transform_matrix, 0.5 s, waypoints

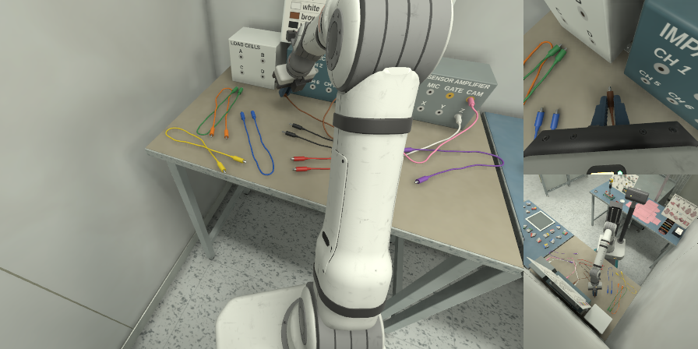R 698 -62 45, 50 11 -86, 21 -98 0, 11. Base. Head -10 49. Camera 0 137 475, 64 -11 -76, -17 -98 0
matrix: 0.841 0.212 0.498 0.698 0.184 -0.977 0.105 -0.062 0.509 0.003 -0.861 0.045; gripper: 0.011
base: 0.000 0.000 0.000
head: -0.175 0.859

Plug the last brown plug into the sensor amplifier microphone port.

matrix: 0.856 0.108 0.506 0.619 0.093 -0.994 0.054 -0.093 0.508 0.001 -0.861 0.222; gripper: 0.000
